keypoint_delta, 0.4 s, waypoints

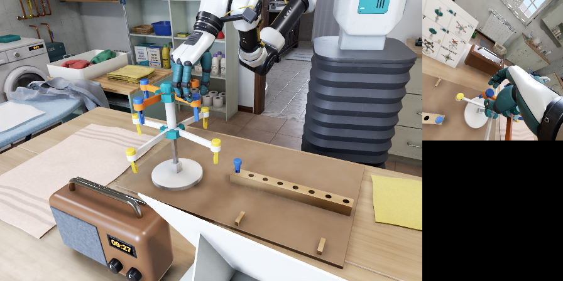R -47 264 701, -3 100 -2, -67 -4 -74, 37, tips 15 21 125, 24 73 126, 7 73 125, -10 41 65, -21 39 60. Base. Camera 553, -2 49 87, 100 4 0

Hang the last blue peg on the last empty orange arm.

R507465499495500496501500503t500500500i500500500m500500500r500499501l501500499 B500500500
